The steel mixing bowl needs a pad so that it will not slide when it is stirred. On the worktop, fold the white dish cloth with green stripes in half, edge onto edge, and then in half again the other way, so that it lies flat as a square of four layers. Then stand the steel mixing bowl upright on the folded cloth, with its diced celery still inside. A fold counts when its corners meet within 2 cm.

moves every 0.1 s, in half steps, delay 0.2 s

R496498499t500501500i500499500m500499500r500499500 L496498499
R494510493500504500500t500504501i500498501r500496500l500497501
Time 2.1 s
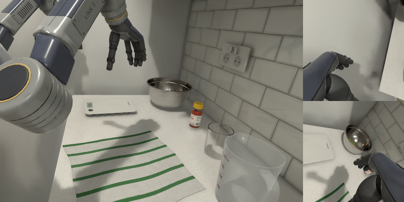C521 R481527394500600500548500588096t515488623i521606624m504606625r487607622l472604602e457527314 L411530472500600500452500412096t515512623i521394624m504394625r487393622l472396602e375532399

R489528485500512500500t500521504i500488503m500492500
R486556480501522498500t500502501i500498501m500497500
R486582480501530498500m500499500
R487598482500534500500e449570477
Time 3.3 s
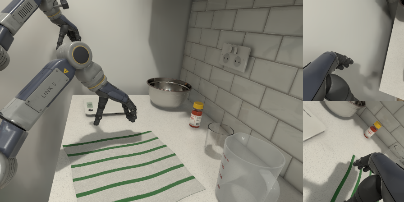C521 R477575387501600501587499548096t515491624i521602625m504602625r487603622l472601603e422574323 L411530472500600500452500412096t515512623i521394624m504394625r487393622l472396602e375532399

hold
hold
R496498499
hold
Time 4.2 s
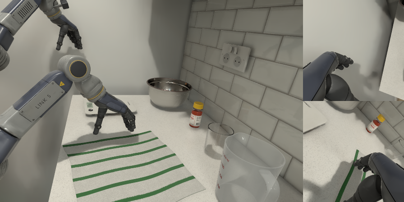C521 R476581387501600501588499548096t515491624i521602625m504602625r487603622l472601603e413580328 L411530472500600500452500412096t515512623i521394624m504394625r487393622l472396602e375532399

R497506497
R498504499
R497504501
R498504499
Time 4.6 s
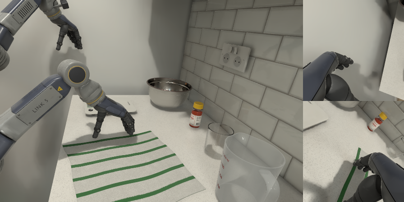C521 R476583387501600501588499548096t515491624i521602625m504602625r487603622l472601603e410581331 L411530472500600500452500412096t515512623i521394624m504394625r487393622l472396602e375532399

hold
hold
R496500500
hold
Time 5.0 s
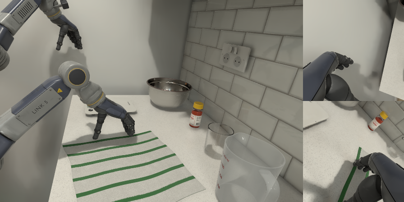C521 R476584387501600501588499548096t515491624i521602625m504602625r487603622l472601603e409582332 L411530472500600500452500412096t515512623i521394624m504394625r487393622l472396602e375532399

hold
hold
R499500497
R499504497
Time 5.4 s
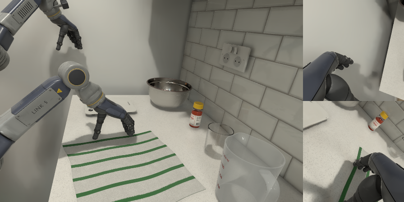C521 R476584387501600501588499548096t515491624i521602625m504602625r487603622l472601603e409582333 L411530472500600500452500412096t515512623i521394624m504394625r487393622l472396602e375532399

hold
hold
hold
hold
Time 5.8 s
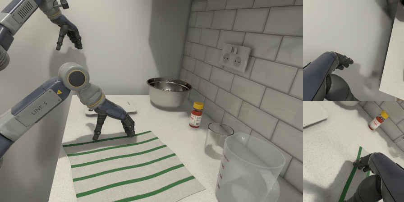C521 R476585387501600501588499548096t515491624i521602625m504602625r487603622l472601603e407583334 L411530472500600500452500412096t515512623i521394624m504394625r487393622l472396602e375532399

R496502499
R496504500
R497502501
R498500499
hold
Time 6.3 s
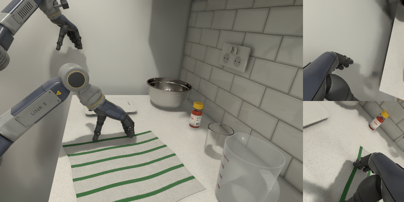C521 R476586387501600501588499548096t515491624i521602625m504602625r487603622l472601603e406583335 L411530472500600500452500412096t515512623i521394624m504394625r487393622l472396602e375532399

hold
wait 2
R496502499
R498506499
hold
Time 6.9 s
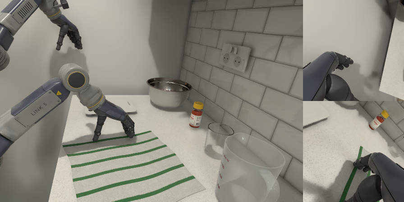C521 R476586387501600501588499548096t515491624i521602625m504602625r487603622l472601603e406583335 L411530472500600500452500412096t515512623i521394624m504394625r487393622l472396602e375532399

hold
R496498499
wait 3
R495500507
R492500521498502499500
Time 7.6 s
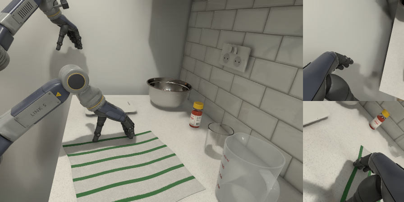C521 R476587387501600501588499548096t515491624i521602625m504602625r487603622l472601603e405584337 L411530472500600500452500412096t515512623i521394624m504394625r487393622l472396602e375532399

R488500536498504499500
R485502552501508498500
R481502561501510498500
R480502565500508500500
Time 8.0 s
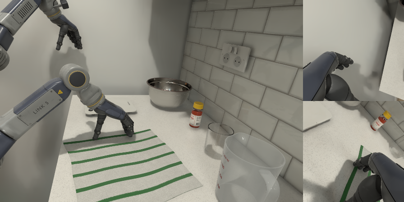C521 R475587391501600500589499546096t515491624i521602625m504602625r487603622l472601603e407583337 L411530472500600500452500412096t515512623i521394624m504394625r487393622l472396602e375532399

R480502565500508500500 L498500499
R482502564502510501500t502502501
R482502564502510501500
R480504565500510500500t503502501
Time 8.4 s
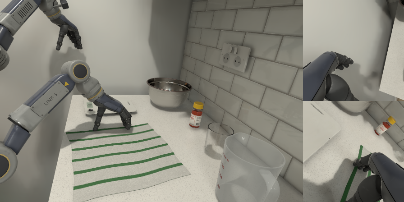C521 R472587405502600500592499540096t514491624i521602625m504602625r487603622l472601603e416582339 L411530472500600500452500412096t515512623i521394624m504394625r487393622l472396602e375532399

R481502557501508498500
R486502544500506500500
R491502524502504501500m501500500
R494502511t503502501
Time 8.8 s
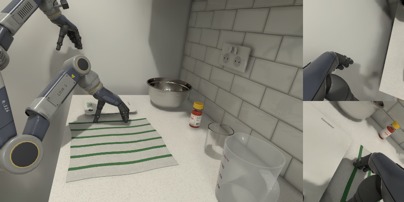C521 R469587418502600500594498534096t514491624i521602625m504602625r487603622l472601603e426579346 L411530472500600500452500412096t515512623i521394624m504394625r487393622l472396602e375532399

hold
hold
Rt502503500i500501499m500499500r500499500l501495503 L499498497500502500500t500499500i500501500m500501500r500501500
R498492499t500510500i500493500m500490500r500491500l501480506 L505500481500514500500t500491501i500509501m500509500r500509500l500507504
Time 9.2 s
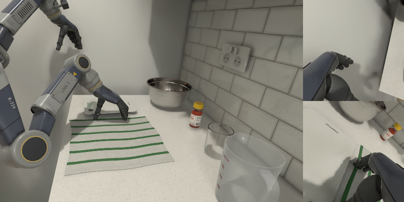C521 R468587422501600500595499532096t515491624i521602625m504603625r487603622l472601603e429578348 L411530472500600500452500412096t515512623i521394624m504394625r487393622l472396602e375532399

R498480499t500512500i500490500m499488500r500488500l500482505 L513502460502528501500t500488501i500513501m500512500r500512500l500509505
R499466497i500491499m499488500r500488500 L524504436504544501500t500485501i500513501m500512500r500512500l501509504
R499454497501496498500t499508499i500491499m500488500r500488500l500494500 L534508416504558501500t500487500i500512500m500512500r500512500l501510504
R502450494500482500500t499512500i500489500m500488500r500488500 L535512408504562501500t500488500i500511500m500512500r500512500l500508502
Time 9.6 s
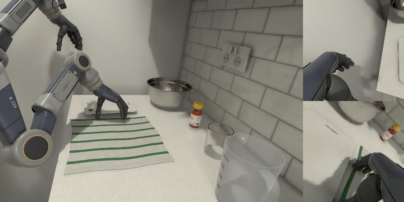C521 R468584422501600500595499532075t516502625i521593626m504592625r488592622l472583609e432577349 L413531466499600501440500420082t515502624i521406625m504404625r488404622l472403606e374533395

R509450493500464500500t500513500i500488500m500489500r500489500e533476485 L534516410504562501500t500487500i500510500m500512500r500512500l500513501e489510462
R522456487500454500500t500504500i500495500m500495500r500495500 L536520411504564501500t500495500i500504500m500511500r500510500l500511500e489508466
R532462482500452500500t500503500i500495500m500497500r500497500 L536524411504564501500t500497500i500505500m500505500r500505500l500504500e488512470
R538472478500452500500t500505500 L533526412502562501500t500498500i500504500m500503500r500503500l500502500e488512474
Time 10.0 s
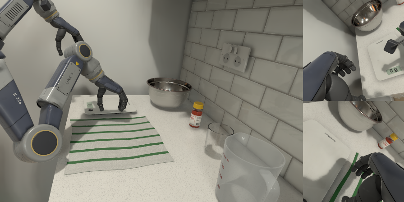C521 R470574421502600500587498549049t515515624i521580625m504578625r488578622l472579609e438572347 L421534447499600505410501457051t515486625i521420626m504419625r488419622l473418609e371536386

R543480476500450500500t502522496i500488498m500494499 L532528414503562499500t500497500e489512479
R546488475500450500500t500504500i500497500m500498500 L532534416503564499500t500493499i500504499m500504499e488514481
R548492475500452500500t500495500i500502500m500501500 L531536418503564499500t500499500i500501500m500501500r500501500
R548498475500452500500i500505501 L531538418503562497500
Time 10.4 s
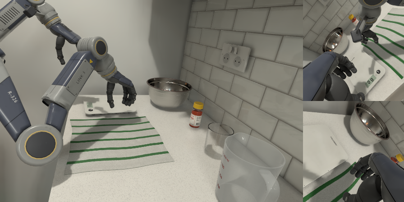C521 R477569417501600500567499574037t515523624i521574625m504575625r488576622l472579609e441569341 L428539430501600507400501497045t515484625i521424626m504423625r488423622l473421609e369538382

R546500475503450499500 L530542420503562497500
R545504476503450499500 L530546421503562497500
R545506476500450500500 L528550425501562496500e496506499
R545510476500450500500 L527554427501564496500e499502502
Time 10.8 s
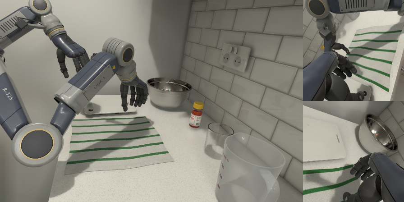C521 R490569411501600502530498595043t515518624i521576625m504576625r488576622l472579609e446562335 L437549410507599509413501550043t515482624i521424626m504425625r488424622l473421609e366543380

R545514476501452498500 L527556429502564494500e503502510
R543518476501452498500 L524564436502562494500e506502517
R540520479500452500500 L522568442500558496500
R535522481498464499500 L518564453499542497500
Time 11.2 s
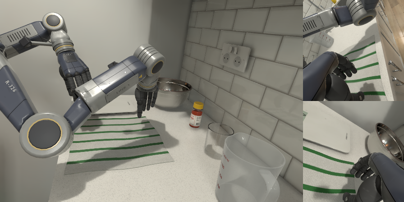C521 R499571406500600502498498600043t515518624i521576625m504576625r488576622l472579609e452557335 L443560395512599506441502581043t515482624i521424626m504425625r488424622l473422609e366543380

R526522486499478497500 L513556464501522498500
R517518489 L507544475501508498500
R507514492 L502532484
R502506494500500500500 L499518491
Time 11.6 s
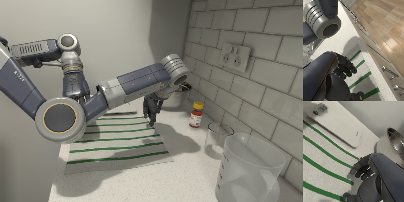C521 R507576402500600501472499596043t515518624i521576625m504576625r488576622l472579609e457550339 L447574385515599502470502595043t515482624i521424626m504425625r488424622l473422609e367544384

hold
hold
L497498501
hold
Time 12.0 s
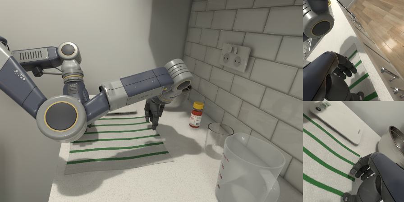C521 R509579401499600501471499596043t515518624i521576625m504576625r488576622l472579609e458550339 L448579382516599502471502596043t515482624i521424626m504425625r488424622l473422609e366546384

hold
R496496499 L496496499
R494496498 L494496500
hold
hold
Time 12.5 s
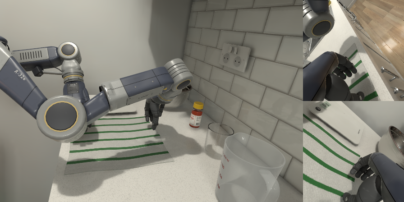C521 R508578401500600501471499596043t515518624i521576625m504576625r488576622l472579609e457550339 L448578383516599502471503596043t515482624i521424626m504425625r488424622l473422609e366546383

hold
R499510497500498500500 L500510494
R500526494500496500500 L503526486500498500500
R498528493501496498500 L502528484500496500500
R498520495 L499518487
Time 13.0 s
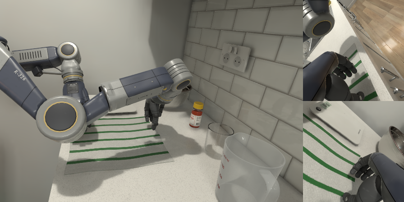C521 R509580401499600501470499595043t515518624i521576625m504576625r488576622l472579609e457550339 L448580382516599502470503596043t515482624i521424626m504425625r488424622l473422609e366546383

R498510495 L498508493
R497506497 L497506497
R498506499 L496504499
R497508501 L496504500
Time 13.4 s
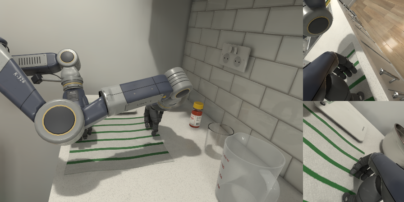C521 R509584400500600502468498595043t515518624i521576625m504576625r488576622l472579609e456552339 L449584380515599502469503595043t515482624i521424626m504425625r488424622l473422609e365547383

R496508500 L497504501
R496506499
R498504499
hold
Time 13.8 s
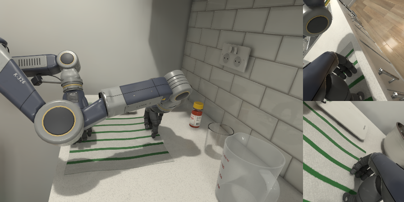C521 R509586400500600501468499595043t515518624i521576625m504576625r488576622l472579609e456552339 L449585380515599502469503595043t515482624i521424626m504425625r488424622l473422609e365548383

Rt500500501
Rt499500501
hold
R496502499 L498502499
R496506499 L498506499
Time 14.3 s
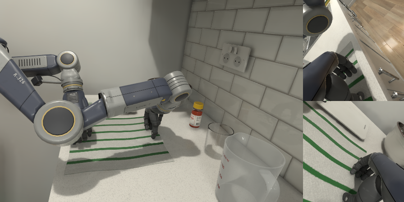C521 R509587400500600501468499595043t515518625i521576625m504576625r488576622l472579609e456552339 L449585380515599502469503595043t515482624i521424626m504425625r488424622l473422609e365548383

R498508499 L498506499
R498508499 L498504499
hold
hold
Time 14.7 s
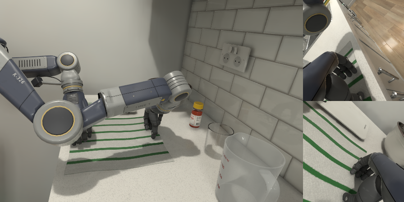C521 R509587400501600501468499595043t515518625i521576625m504576625r488576622l472579609e456553339 L449586380515599502469503595043t515482624i521424626m504425625r488424622l473422609e365548383

hold
L498502499
L498504499
L498506499
hold
Rt499500499
hold
Lt500499500
Rt499500500
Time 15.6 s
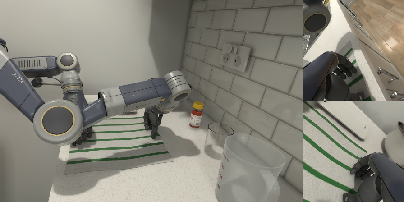C521 R509587400501600501468499595043t515518624i521576625m504576625r488576622l472579609e456552339 L449586380516599503469502595043t515482624i521425626m504425625r488424622l473422609e365548383

Li500499499
Rt500504501i500495500m500495500r500495500l500494500 L498504499t500495500i500506500m500505500r500505500l500505500
R498504499 L498500499i500505500
Ri500495500m500495500r500495500l500494500 Lt500495500m500505500r500505500l500505500
Rt500505500i500495500m500495500r500495500l500494500 Lt500495500i500505500m500505500r500505500l500505500
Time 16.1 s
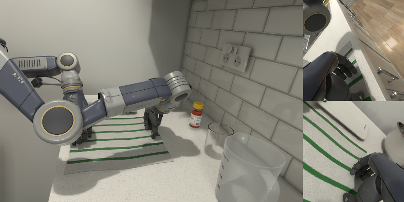C521 R509587400501600501469499595039t515518625i521572625m504572625r488572622l472574609e456552339 L449586380515599503469502595037t515480624i521428625m504428625r488428622l472425609e365548383

R496506499t500506500i500495500r500495500l500495500 L498504499i500505500m500505500r500505500l500505500
Ri500495500m500495500r500495500l500495500 Lt500495500i500505500m500505500r500505500l500505500
Rt500506500i500495500m500495500r500495500l500495500 Lt500494500i500506500m500505500r500505500l500505500
Rt500507500i500495500m500495500r500495500l500495500 L498506499t500494500i500505500m500505500r500505500l500505500
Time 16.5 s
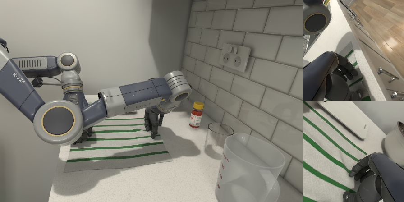C521 R509587400501600501468499595030t515522625i521566625m504567625r488566622l472568609e456552339 L449586380516599503469502595028t515477625i521433625m504434625r488434622l472431609e365548383

R498508499t500507499i500494500m500495500r500495500l500495500 Lt500493500i500506500m500505500r500505500l500505500
Rt500507499i500494500m500495500r500494500l500495500 Lt501493500i500506500m500505500r500505500l500505500
Rt500507500i500494500m500495500r500494500l500495500 Lt501492499i500506500m500505500r500505500l500505500
R498506499501500503500i500494500m500495500r500494500l500495500 Lt501492499i500506500m500505500r500505500l500505500
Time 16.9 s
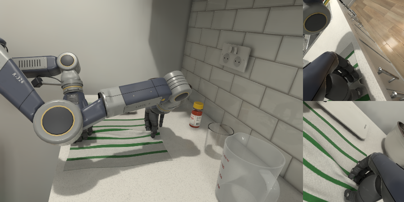C521 R509587400501600501468499595017t515528624i521560626m504560625r488560622l472561609e456552339 L449586380516599503469502595016t514472625i521440626m504441625r488440622l472438609e365548384

Rt500505500i500494500m500495500r500494500l500495500 Lt501492500i500506500m500505500r500505500l500505500
R496508499t500506500i500494500m500495500r500494500l501495500 Lt500495500i500507500m500506500r500505500l500505500
Rt500507500i500493499m500495500r500494500l501495500 Lt500495500i500507499m500506500r500506500l501505500
Rt501507500i500494498m500495500r500495500l500495500 Lt500493499i500507498m500506499r500506500l501505500
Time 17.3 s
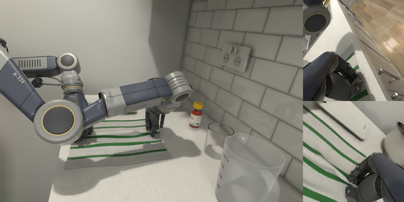C521 R509587399500600502468498595006t515533625i521554626m504555625r488553622l472555609e456552339 L449586379516599502469503595003t515464625i521446626m504446626r488446622l472444609e365548383

Rt501508500m500495500l500496500 Lt500495499i500504499m500503499r500505500l500505500
R497508501t501507498m500499499 Lt501490497i500507497m500503498
Rt502515495i499494497m500497498 Lt502483494i499511496m500505497l500502500
Rt503522492i499490496m501495498 Lt502479492i498513495m501506497
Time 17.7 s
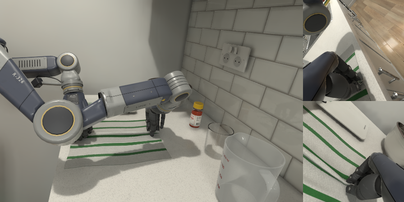C521 R509586400500600502468499595000t514535626i521548625m504549625r487547622l472549609e456552339 L449586379516599502469503595000t515463625i521449626m504450626r487453622l472450609e365548383

Rt503524491 Li498512495
Ri498490496
Rm500496498
hold
Rt503523492
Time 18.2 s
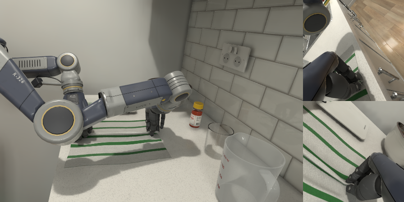C521 R509587400500600501468499595000t514536625i521548625m505547625r487547622l472549609e456552340 L449586379516599502469503595000t514462625i520450625m505451625r488453622l472451609e365548384

hold
R496500505 L498500506
R493486512 L495486513
R490468526 L488470527
R483452540 L483454540t502481493i500511496m500504498
R474444552 L476446553t502487496i500508497m500503499
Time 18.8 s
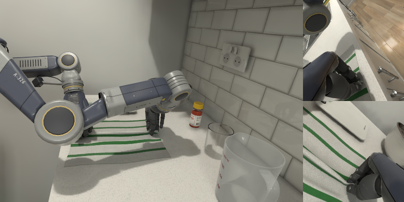C521 R508586401499600501468498595000t514537625i520548625m504547625r487547622l472549609e456552340 L449586381515599503469502595000t514463625i520450625m505452625r488453622l472451609e365548384

R473442560 L474442563t501488496i500507497m500502499
R473442567 L475444567t501487496
R471444570 L475446572t501487496
R471446572 L474448574
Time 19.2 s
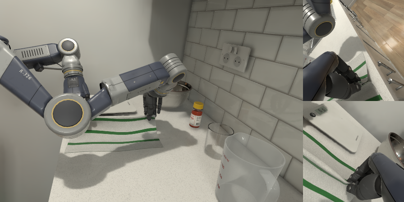C521 R504575412500600502468498595000t514537625i520548625m504547625r487547622l472549609e459549345 L445575392516599502469503595000t514463625i521451625m505452625r488453622l472451609e367547387

R471446572e519468541 L474446574e521472536
R469446570e516464542 L473446571e520468537
R470444568e514464548 L473444571e519466541
R474448557e510466542 L478448558e516466536
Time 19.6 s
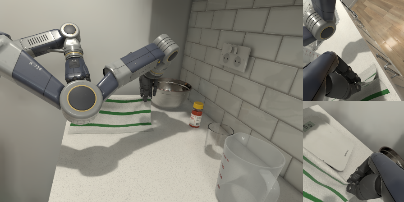C521 R498562430499600501468499595000t513537625i520548625m504547625r487547622l472549609e464542356 L440562410516599502469503595000t514464625i522451625m505452625r488453622l472451609e371541396

R483458534 L487456536503500499500e516456508
R491466514 L494466515502500501500e519424471
R499480491 L500482489e514432458
R506496472 L506498468t502484495i499507497m500503498e502470467
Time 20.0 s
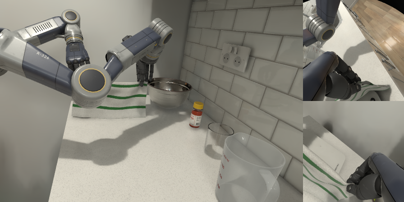C521 R494553440499600501468499595000t513537625i520548625m504547625r487547622l472549609e465537361 L436552421516599503469502595000t514464625i522451625m505452625r488453622l472451609e374534400

R512514456 L511514455t502486496i499506498m500502499e494502470
R517522444 L515524444t501487496e493510467
R518526434 L518526434
R520524429 L522524429
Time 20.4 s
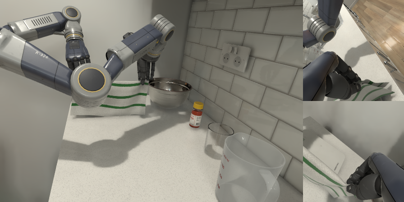C521 R497552434500600502468498595000t513537625i520548625m504547625r487547622l472549609e465538356 L439552414515599503469502595000t515464625i522451625m504452625r488453622l472451609e375527389

R521522427 L521522427
R522520429 L520520429
R522518429 L520518429
R522518429 L522518429
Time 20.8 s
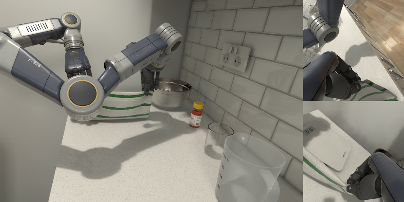C521 R501557420500600502469498595000t513537625i520548625m504547625r487547622l472549609e464542349 L443557401515599503469502595000t514463625i522451625m504452625r488453622l472451609e373529383

R520520431 L522522429
R519524432e492502465 L519526432
R520536435 L518538436
R519550439 L517550438t502486496i498507497
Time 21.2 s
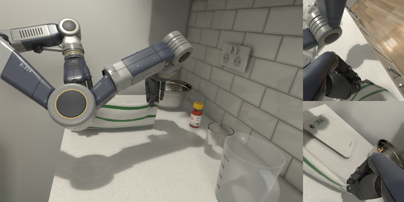C521 R506562405499600502469498595000t513537625i520548625m504547625r487547622l472549609e461544342 L448562386515599503469502595000t514463625i522451625m504452625r488453622l472451609e370530378

R517562444 L515562444t501487496
R515566448 L515566450t502485495i499508497m500503499
R512564456 L512564456t502484494i499510496
R510556463 L510556463t502482494i499511496m500504498
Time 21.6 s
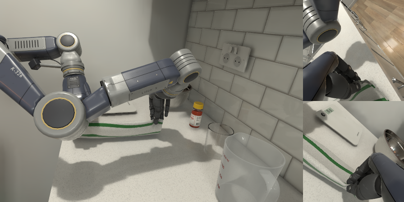C521 R511574390499600502468498595000t513537625i520548625m504547625r487547622l472549609e457548335 L453575371515599503469502595000t514463625i521450626m504452625r488453622l472451609e368535375

R505538476 L505538476t502480493i498511495
R501520485 L500522487t503479492i498512495m500505497
R498508493 L498510495t502481494i499511496m500504498
Lt502487496i500509497m500502499
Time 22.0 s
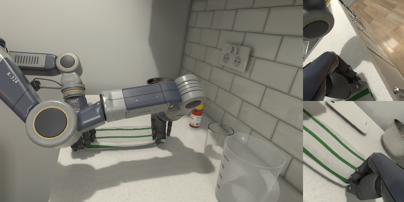C521 R513585384499600502468498595000t513537625i520548625m504547625r487547622l472549609e456550334 L455585364515599503469502595000t514463625i521450626m504452625r488453622l472451609e367537376

L498498499t502489496i499507497
Lt501487496i498507497m501503499
hold
hold
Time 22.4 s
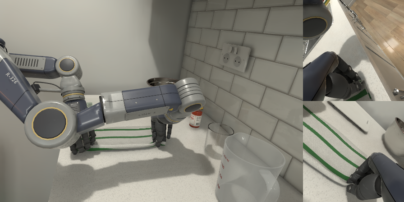C521 R514586383499600502468498595000t513537625i520548625m504547625r487547622l472549609e456550334 L455586364515599503469502595000t514463625i522450626m503452625r488453622l472451609e367537376

hold
hold
Le501506509
Le499518519
Le499524525
